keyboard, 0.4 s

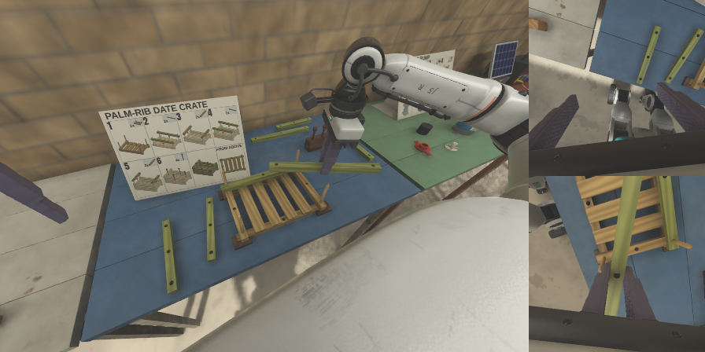R 170 354 353, 0 100 1, 2 -1 100, 21. L -333 213 71, 0 100 0, 66 0 75, 128. Base. Camera 1331, 0 75 67, 100 0 0

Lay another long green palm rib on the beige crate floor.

R> a61 f2 s44 q15 x21
